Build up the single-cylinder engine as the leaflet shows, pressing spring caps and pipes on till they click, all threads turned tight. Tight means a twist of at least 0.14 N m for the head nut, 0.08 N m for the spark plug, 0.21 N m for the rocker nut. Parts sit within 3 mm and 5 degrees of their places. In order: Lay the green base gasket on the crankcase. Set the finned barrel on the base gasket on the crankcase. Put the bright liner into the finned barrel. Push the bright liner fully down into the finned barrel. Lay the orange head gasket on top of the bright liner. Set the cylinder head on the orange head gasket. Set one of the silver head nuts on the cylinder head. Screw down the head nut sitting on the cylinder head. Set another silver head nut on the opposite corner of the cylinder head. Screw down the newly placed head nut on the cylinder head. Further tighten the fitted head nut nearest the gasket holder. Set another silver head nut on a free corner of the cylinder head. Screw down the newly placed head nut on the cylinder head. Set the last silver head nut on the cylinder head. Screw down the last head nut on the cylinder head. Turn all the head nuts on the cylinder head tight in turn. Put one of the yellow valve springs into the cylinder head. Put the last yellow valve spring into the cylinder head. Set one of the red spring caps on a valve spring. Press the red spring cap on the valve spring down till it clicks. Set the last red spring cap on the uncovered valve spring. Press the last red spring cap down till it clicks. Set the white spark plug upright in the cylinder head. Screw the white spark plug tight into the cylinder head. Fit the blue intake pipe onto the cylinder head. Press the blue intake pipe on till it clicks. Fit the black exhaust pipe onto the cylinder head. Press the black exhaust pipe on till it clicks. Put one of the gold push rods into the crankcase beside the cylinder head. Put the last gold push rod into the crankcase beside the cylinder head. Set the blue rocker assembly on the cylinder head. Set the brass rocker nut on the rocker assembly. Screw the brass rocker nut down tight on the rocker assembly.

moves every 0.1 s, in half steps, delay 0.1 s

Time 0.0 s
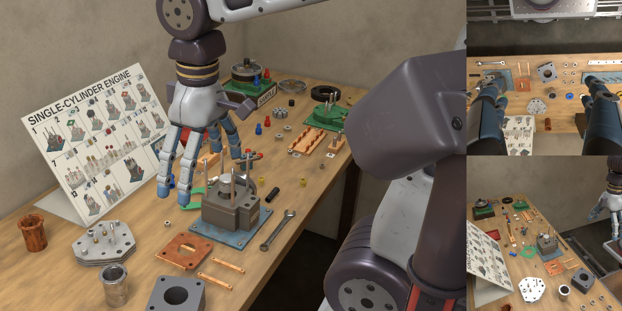C531 R490603407501600500449500414126t518426647i518574647m482574647r482426647e569518361

hold
B500498501
B500492505
B500484510
B500476516
B500468521
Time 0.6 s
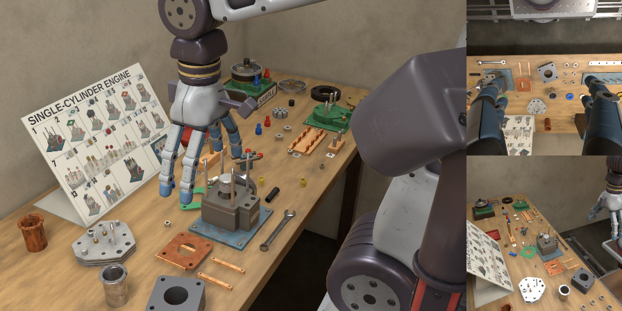C531 R491603409501600500452500412126t518426647i518574647m482574647r482426647e571518365

B499460526
B498453530
B497447534
B495442537
B493437540
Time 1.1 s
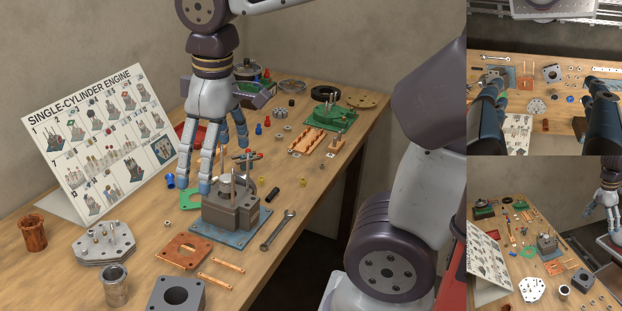C531 R497603415501600500461500408126t518426647i518574647m482574647r482426647e581518381

B491433543
B489430545
B486428546
B483428546
B481428546
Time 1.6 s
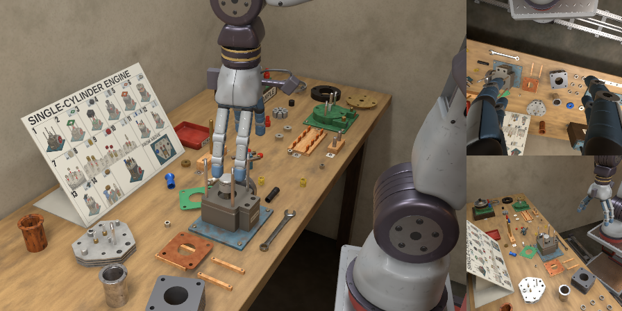C531 R509603426501600500478500402126t518426647i518574647m482574647r482426647e597518405

B479430545
B477433544
B476437543
B476442540
B476447537
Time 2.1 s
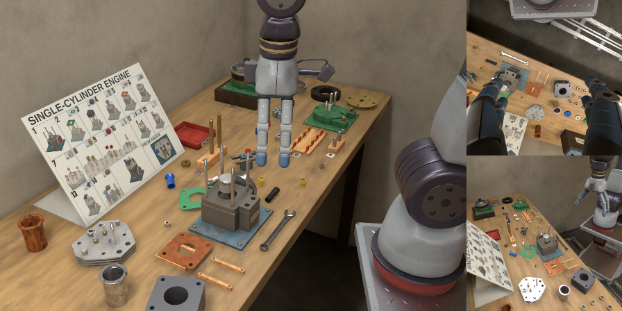C531 R523603434501600500493500400126t518426647i518574647m482574647r482426647e614518428

B477453533
B479459530
B481466525
B484473520
B488480515
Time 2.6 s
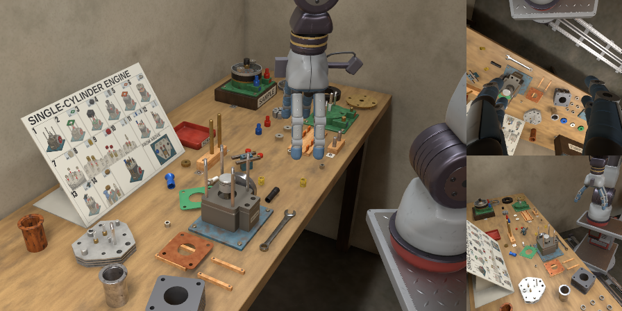C531 R534603439501600500503500400126t518426647i518574647m482574647r482426647e625518443

B492487510
hold
hold
hold
hold
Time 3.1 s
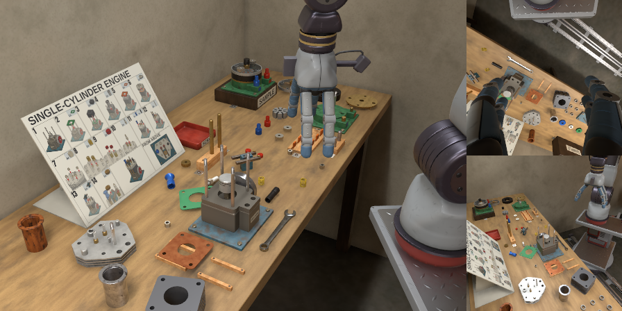C531 R536603440501600500504500400126t518426647i518574647m482574647r482426647e627518445

hold
R489504512500504500500t500503500i500498500m500498500r500502500
R475508529500510500500t500506500i500494500m500494500r500506500
R452516552500516500500t500509500i500491500m500491500r500509500
R435520569500522500500i500497500m500497500r500503500
R424526581500526500500t500513503i500480504m500480504r500520504
